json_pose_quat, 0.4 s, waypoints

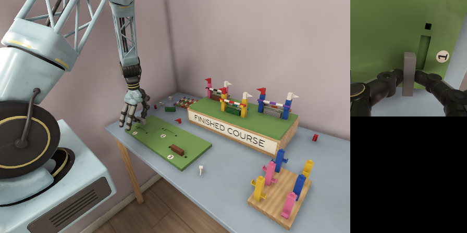R 522 356 70, -3 1 -100, -100 -9 3, 12, tips 0 -19 175, 30 102 173, 0 16 177, -30 104 172. Base. Camera 114 -432 544, 56 66 -50, 72 -69 -12
{"arm": {"position": [0.522, 0.356, 0.070], "rotation": [0.006, 0.739, -0.673, -0.017], "gripper": 0.012, "thumb": [0.000, -0.019, 0.175], "index": [0.030, 0.102, 0.173], "middle": [0.000, 0.016, 0.177], "ring": [-0.030, 0.104, 0.172]}, "base": [0.000, 0.000, 0.000]}

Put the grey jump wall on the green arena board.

{"arm": {"position": [0.499, 0.328, 0.057], "rotation": [0.010, 0.704, -0.710, -0.020], "gripper": 0.001, "thumb": [0.000, -0.003, 0.169], "index": [0.030, 0.097, 0.176], "middle": [0.000, -0.007, 0.167], "ring": [-0.030, 0.100, 0.175]}}
